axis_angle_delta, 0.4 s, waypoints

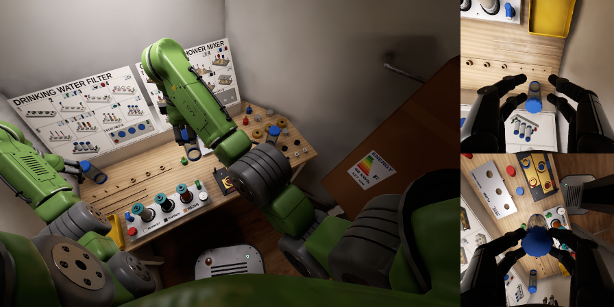R 487 87 340, -1 0 -100, -100 0 1, 36, tips 19 -26 146, 18 26 146, -18 27 146, -18 -27 146. L 425 520 216, 0 0 -100, -43 90 0, 34, tips 19 25 147, 18 -25 146, -18 -25 146, -18 25 147. Base. Camera 101 -5 843, 51 -6 -86, -12 -99 0

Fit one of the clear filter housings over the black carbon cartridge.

right position: -3.0 4.3 0.3; rotation: 0.00 0.00 1.00 37.0; gripper: 2.1; thumb: -0.1 2.0 -0.7; index: 0.2 -2.8 -1.1; middle: 0.2 -3.0 -1.2; ring: 0.2 3.1 -1.3
left position: 0.0 0.0 0.0; gripper: 3.5; thumb: 0.0 0.0 0.0; index: 0.0 0.0 0.0; middle: 0.0 0.0 0.0; ring: 0.0 0.0 0.0
base: 0.0 0.0 0.0
